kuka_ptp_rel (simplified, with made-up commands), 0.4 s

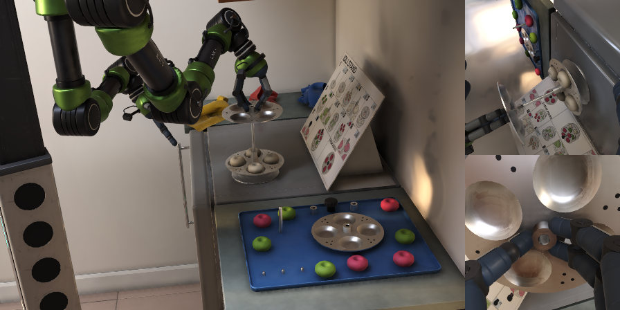R joints -43 33 80 -41 -105 -108, 541 121 1064, -2 0 -100, -74 68 1, 11, tips 0 -16 145, 12 14 146, -12 12 146. L joints 52 -9 107 34 -106 -136, 345 299 985, 18 -92 -35, 30 39 -87, 126, tips 0 75 145, 12 -74 147, -12 -74 147. Torso joints 747. Base. Camera -230 -1378 1704, 38 82 -42, 89 -45 -7

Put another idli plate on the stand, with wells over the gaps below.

R: PTP_REL {A1 -0.04, A2 -0.34, A3 -0.81, A4 0.19, A5 0.84, A6 0.80}
R: GRIP(0.0)
